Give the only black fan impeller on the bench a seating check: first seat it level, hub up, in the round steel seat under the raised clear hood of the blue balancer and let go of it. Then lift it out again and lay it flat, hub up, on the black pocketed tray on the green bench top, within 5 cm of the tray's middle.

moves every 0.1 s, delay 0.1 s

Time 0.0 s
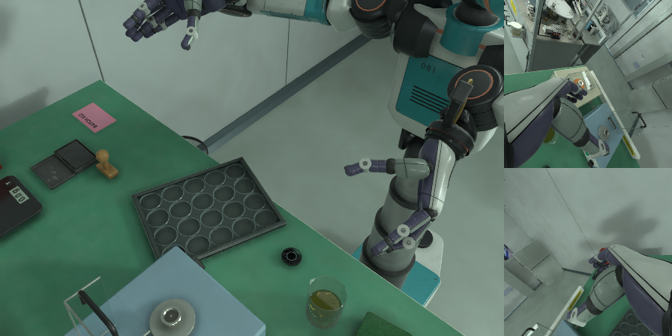C547 R462598419458539418411500545093t515490622i521603619m504605623r487605619l472601598e492625512 L539623345406532492477455587093t515510622i521397619m504395623r487394619l472399598e638577326

hold
Rm500499500
Ri498500500m500485501r500493502l500498501
Ri496500500m500461494r500464501l501481507
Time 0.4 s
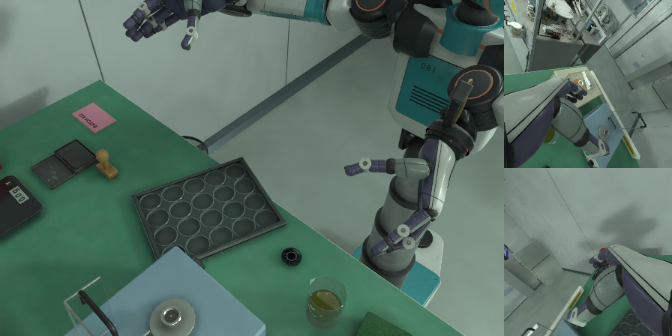C547 R462598419458539418411500545093t515490622i521603619m504604623r487605619l472601598e492625512 L539623345406532491477455587093t515510622i521397619m504395623r487394619l472399598e638577326

Ri495500500m501442477r501442485l504457503
Rm502448466r503438464l509439482
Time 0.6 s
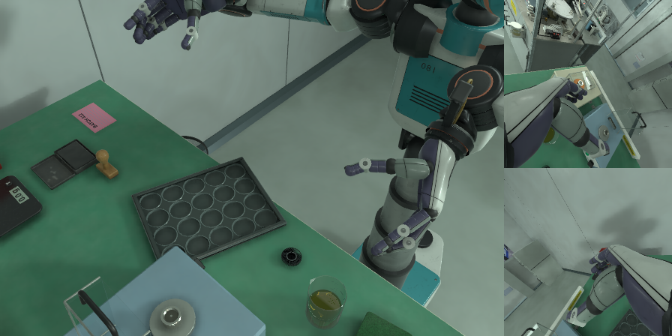C547 R462598419458539418411500545086t515490622i519603619m504579622r487585623l472591603e492625512 L539623345406532491477455587093t515510622i521397619m504395623r487394619l472399598e638577326

Rm502469470r504460461l509450468
Ri499500500m501488483r503483471l507473470
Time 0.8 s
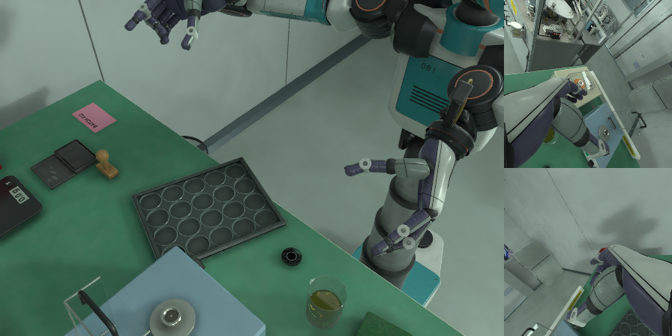C547 R462598419458539418411500545068t515490622i516603619m505543599r490541600l477548596e492625512 L539623345406532491477455587093t515510622i521397619m504395623r487394619l472399598e638577326

Rm501496493l503492483
Rm500499497l502499495
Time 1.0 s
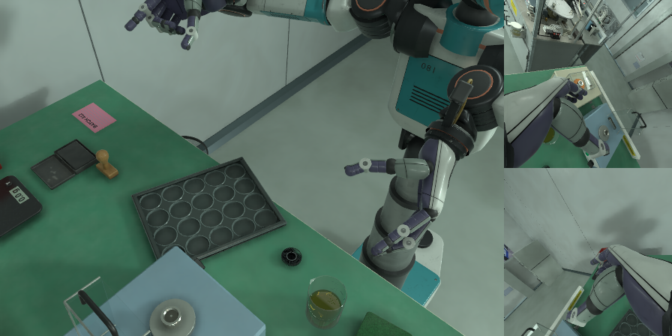C547 R462598419458539418411500545065t515490622i516603619m506537589r491532582l481533575e492625512 L539623345406532491477455587093t515510622i521397619m504395623r487394619l472399598e638577326

R499503496r500499497l501499498
R498508489501500500500l501500498
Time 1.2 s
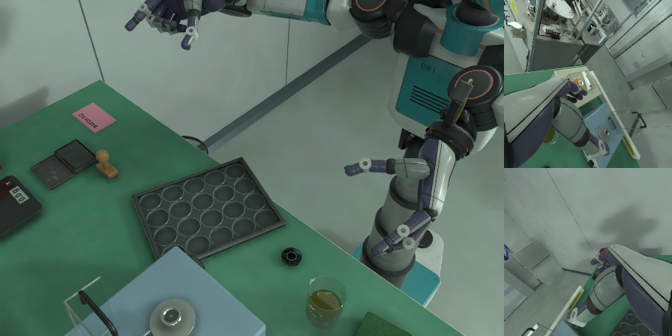C547 R462598418458539418411500545065t515490622i516603619m506536587r491532580l481533572e492625512 L539623345406532491477455587093t515510622i521397619m504395623r487394619l472399598e638577326

R496517480
R495527472502500499500
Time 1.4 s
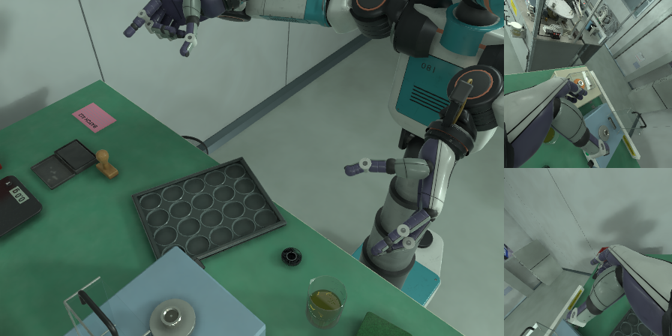C547 R461601415458540418411499545065t515490622i516603619m506536587r491531578l481532571e491627509 L539623345406532491477455587093t515510622i521397619m504395623r487394619l472399598e638577326

R497534469
R502537469502501499500
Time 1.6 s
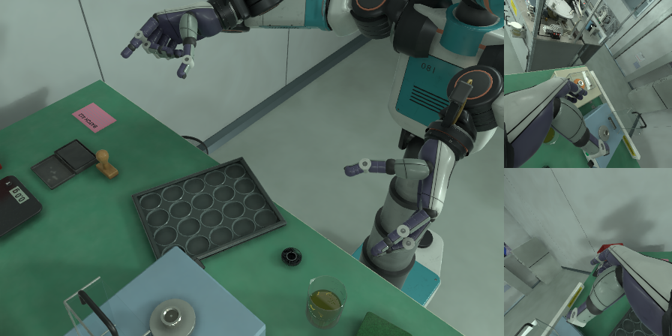C547 R460608408459542419411500545065t515490622i516603619m506536587r491531578l481532570e489632503 L539623345406532491477455587093t515510622i521397619m504395623r487394619l472399598e638577325

R507540471502501499500e498523475 L501499501
R512542473502500499500e501522479
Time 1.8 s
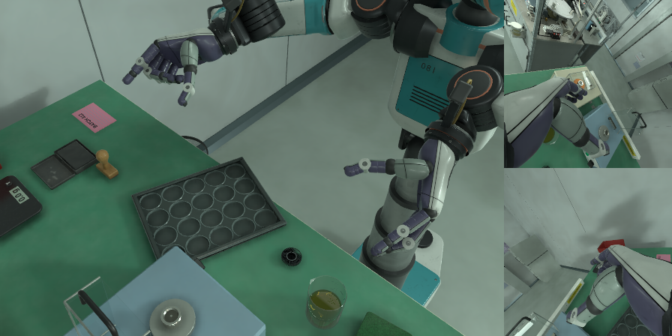C547 R461617401459543420411500546065t515490622i516603619m506536587r491531578l481532570e488638497 L539623345406532491477455587093t515510622i521397619m504395623r487394619l472399598e638577326

R516543477502500499500t500503501i500497501e504523481
R520542481502500499500t500508502i500493502m500499498r500499497l501499498e506524482
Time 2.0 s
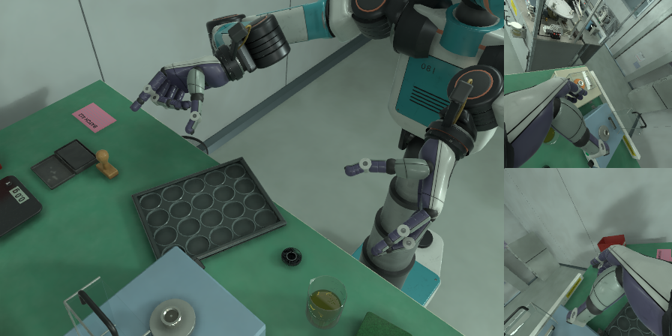C547 R464626396459545421411499546065t515490622i516603619m506536587r491531578l481532570e488643492 L539623345406532491477455587093t515510622i521397619m504395623r487394619l472399598e638577326

R523542484502500499500t500503500i500498501m500500501r500500499l501500500e507524484
R526541486502501499500t500505500i500496501m500499500e508524484
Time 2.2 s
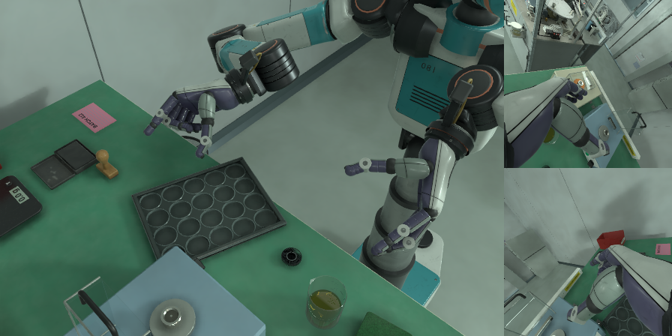C547 R468636392459546421411499546058t515494623i516599620m506536586r491531577l482532570e490648488 L539623345406532491477455587093t515510622i521397619m504395623r487394619l472399598e638577326

R528540488502501499500t500513501i500488502m500499497r500499497l501500498e510524484
R529540490502500499500t500499499i500499500m500501500r500500501l500500501e511524487
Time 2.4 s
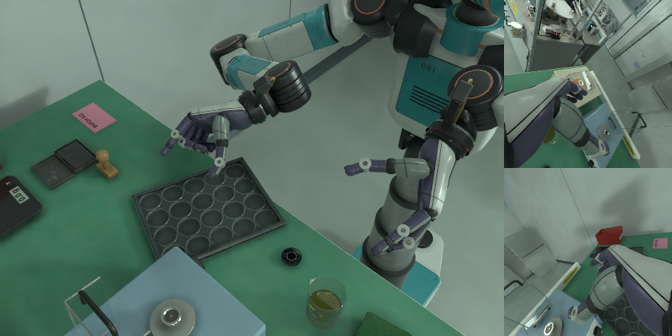C547 R474645388459548422411499546056t515496623i516598620m506536587r491531577l482532570e491653484 L539623345406532491477455587093t515510622i521397619m504395623r487394619l472399598e638577326

R530539493503500499500t500499499i500501500m500501501e512523489
R532538497503500499500t500502498i499499500e514522491
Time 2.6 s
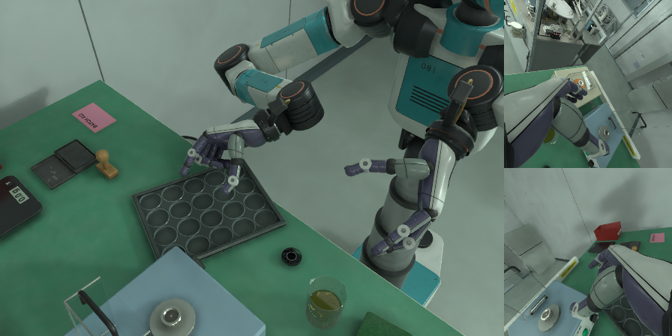C547 R481655386459549423411499546049t515500623i516593621m506536585r491531577l482532569e494659481 L539623345406532491477455587093t515510622i521397619m504395623r487394619l472399598e638577326

R533537500502500499500t500502499i500499500e520529494
R533538501502500499500t500499500i500503499e531540497
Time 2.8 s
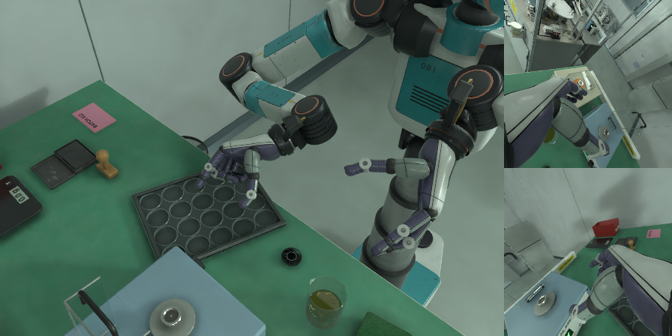C547 R488663386459551424412499547050t515500622i515594621m506537587r491531578l481532570e497664479 L539623345406532491477455587093t515510622i521397619m504395623r487394619l472399598e638577326

R534537502502500499500t499500500i500502500e540544500
R535536504502501499500t500501500i500505499e546542504
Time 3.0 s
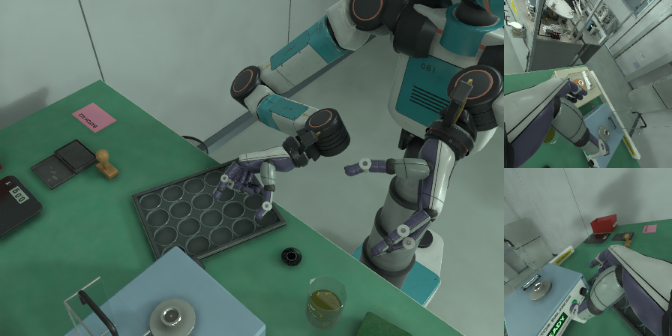C547 R495672386460553425411499546051t515500622i515596621m506537587r491531578l481532571e504673478 L539623345406532491477455587093t515510622i521397619m504395623r487394619l472399598e638577326

R535536505502501499500t500512500i500494501m500499498r500500498l501500499e551538507
R535536505502500499500t500501500i500501500m501500500r500500499l501501500e554534511
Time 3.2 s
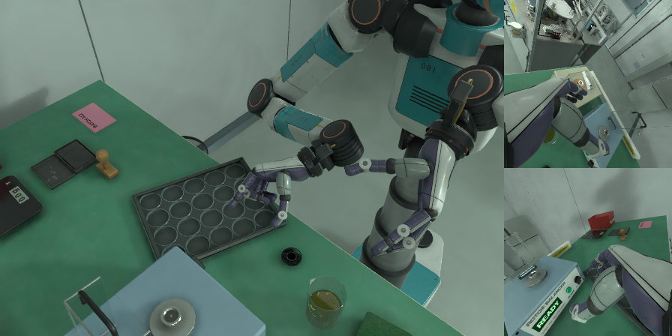C547 R503680387460554426412499547050t515501622i515597620m506537587r491531578l481532571e514682479 L539623345406532491477455587093t515510622i521397619m504395623r487394619l472399598e638577326

R534536506502500499500t500502500i500498501m500500501e556529515
R533536508502501499500t500499500i500498501m500500501e558523518
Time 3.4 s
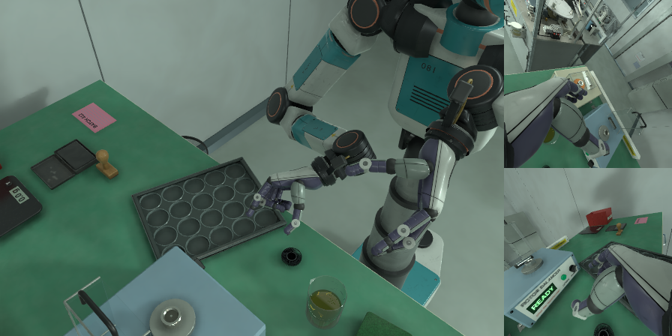C547 R511688388460556427412499547045t515505622i515595621m506536586r491531577l482532570e526690481 L539623345406532491477455587093t515510622i521397619m504395623r487394619l472399598e638577326

R531537509502501499500t500502500l500500501e548514518
R529536509502500499500i500496501
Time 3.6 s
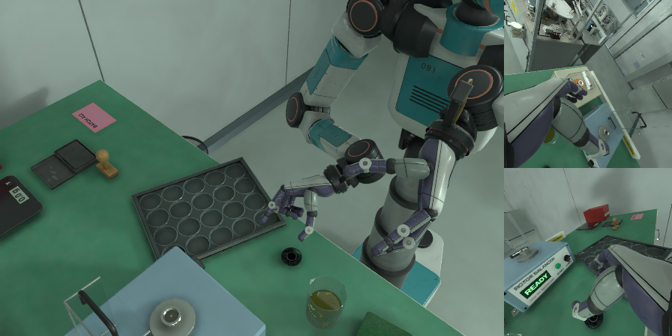C547 R519697390460558428412499548045t515505622i515594621m506536587r491531578l482533570e539695485 L539623345406532491477455587093t515510622i521397619m504395623r487394619l472399598e638577326

R522530509t500501500
R513522508501500500500t500508500i500490501m500500498r500500498l501500499
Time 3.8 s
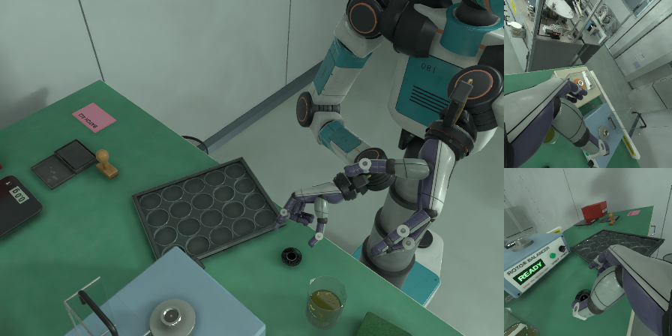C547 R524704392461559429412498548043t515506622i515592622m506536587r491531578l481532570e546697488 L539623345406532492477455587093t515510622i521397619m504395623r487394619l472399598e638577325

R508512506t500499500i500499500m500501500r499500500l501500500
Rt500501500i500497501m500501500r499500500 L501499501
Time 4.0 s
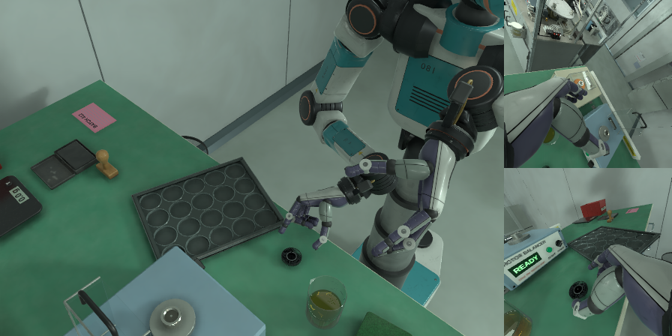C547 R527709393461559430412498547037t515509622i515587622m506536586r491531577l482532570e549697491 L540623345406532491477455586093t515510622i521397619m504395623r487394619l472399598e639577326

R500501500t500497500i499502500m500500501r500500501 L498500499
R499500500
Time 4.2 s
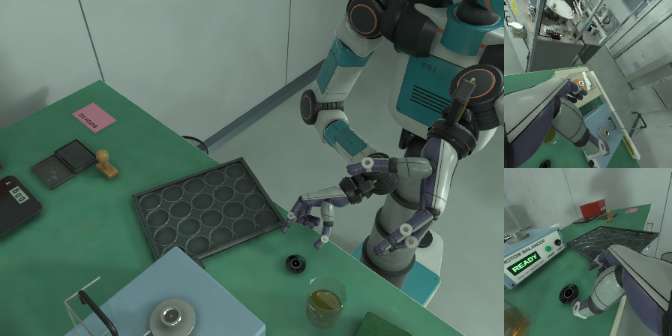C547 R527709394461559430412498547039t515508622i515588622m506537586r491531578l482532570e549697492 L540623345406532491477455587093t515510622i521397619m504395623r487394619l472399598e639577326

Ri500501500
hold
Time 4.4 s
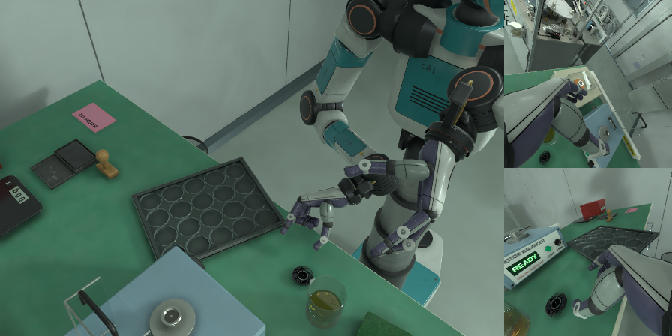C547 R527709394460559430412498548040t515507622i515588622m506536587r491531578l482532570e549697491 L539623345406532492477455587093t515510622i521397619m504395623r487394619l472399598e639577326

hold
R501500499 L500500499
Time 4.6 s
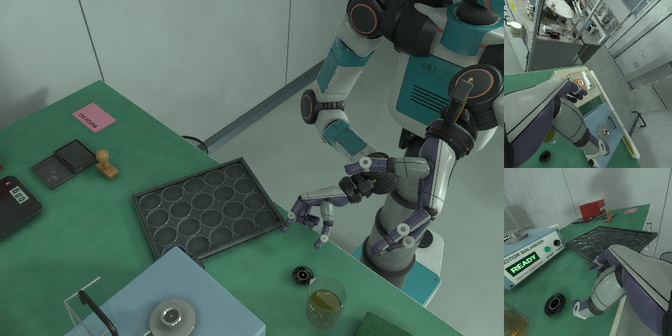C547 R527709394460559430412498548041t515507622i515588622m506536587r491531578l482532570e550697492 L539623346406532492478455587093t515510622i521397619m504395623r487394619l472399598e638577326

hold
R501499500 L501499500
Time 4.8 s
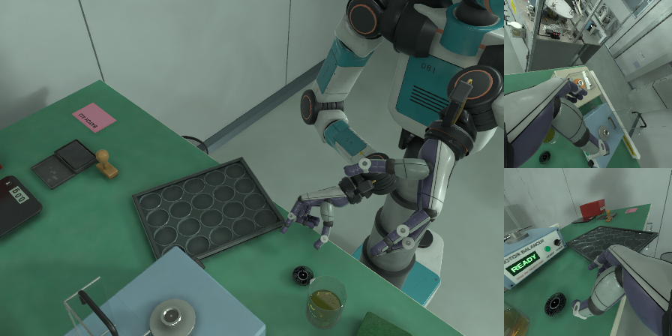C547 R527709394461559430412498548041t515507622i515588622m506536587r491531578l482532570e550697492 L539623345406532492477455587093t515510622i521397619m504395623r487394619l472399598e638577326

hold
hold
